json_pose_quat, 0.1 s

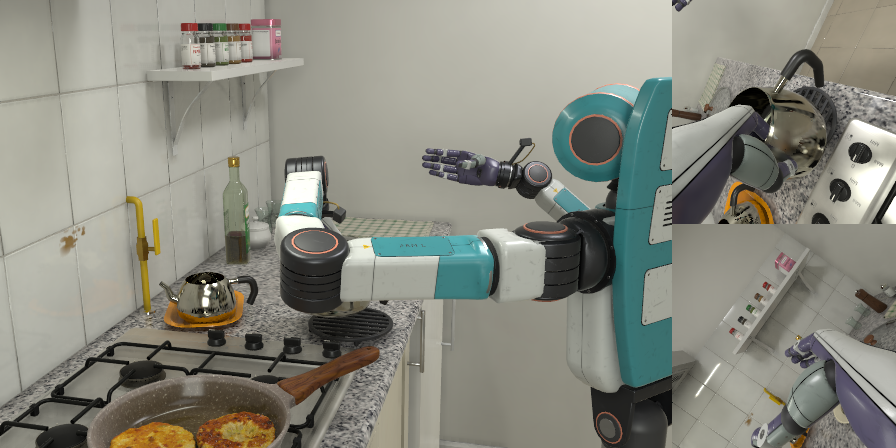R 613 -72 323, -5 98 17, 100 4 7, 93, tips 15 -10 122, 21 103 119, 4 105 123, -13 105 119, -28 101 98. L 497 333 148, 9 29 -95, -41 88 23, 0, tips 16 -40 122, 20 -54 121, 4 -51 122, -12 -53 119, -28 -64 108. Camera -703 993 616, 83 -49 -26, -51 -86 -1
{"right": {"position": [0.613, -0.072, 0.323], "rotation": [0.535, -0.425, -0.482, -0.548], "gripper": 0.093, "thumb": [0.015, -0.010, 0.122], "index": [0.021, 0.103, 0.119], "middle": [0.004, 0.105, 0.123], "ring": [-0.013, 0.105, 0.119], "little": [-0.028, 0.101, 0.098]}, "left": {"position": [0.497, 0.333, 0.148], "rotation": [0.074, -0.202, 0.967, 0.136], "gripper": 0.000, "thumb": [0.016, -0.040, 0.122], "index": [0.020, -0.054, 0.121], "middle": [0.004, -0.051, 0.122], "ring": [-0.012, -0.053, 0.119], "little": [-0.028, -0.064, 0.108]}}

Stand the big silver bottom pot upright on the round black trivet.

{"right": {"position": [0.612, -0.073, 0.323]}, "left": {"position": [0.500, 0.306, 0.136], "rotation": [0.083, -0.165, 0.975, 0.120], "thumb": [0.019, -0.076, 0.099], "index": [0.020, -0.047, 0.119], "middle": [0.005, -0.041, 0.116], "ring": [-0.011, -0.046, 0.116], "little": [-0.029, -0.063, 0.108]}}
